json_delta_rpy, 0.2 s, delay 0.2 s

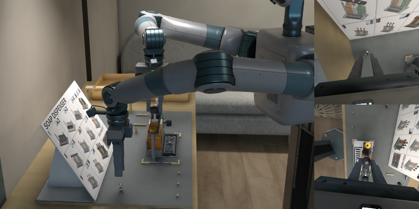R 516 -127 1044, 0 0 -100, 91 -42 0, 32. L 695 87 933, 0 0 -100, -36 -93 0, 28. Base. Camera 932 1351 1661, -26 -89 -37, -96 28 -1

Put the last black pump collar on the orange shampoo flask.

{"right": {"position": {"x": -0.7, "y": 0.3, "z": -0.1}, "grip": 0.00}}
